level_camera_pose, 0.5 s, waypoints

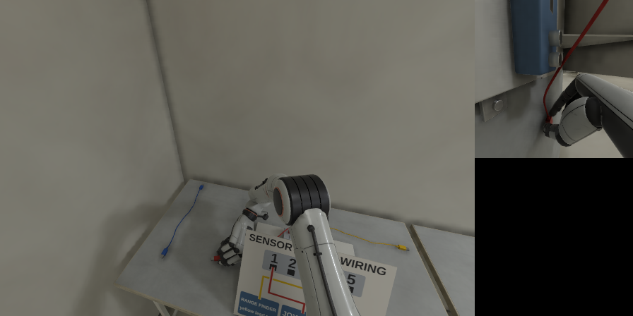R -64 797 422, -75 65 -12, 15 -1 -99, 8, tips 21 44 176, 22 84 179, 9 62 106, -14 57 94, -31 56 84. Base. Camera 815, 0 58 81, 100 0 0
R484699356425565488515499401008t500500500i500500500m500500500r500500500l500500500 B500500500

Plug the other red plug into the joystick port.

R484700355425565489515500401000t500508499i502490498m500500499r500500499l501500499
